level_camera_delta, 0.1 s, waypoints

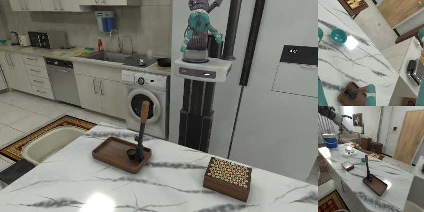R 123 78 655, -16 43 -89, -98 -19 9, 119, tips 0 -69 123, 59 34 123, -59 34 123. Camera 626, 0 45 89, 100 0 0

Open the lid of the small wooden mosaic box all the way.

R502504500500500500498t500503501i496498502m504498502
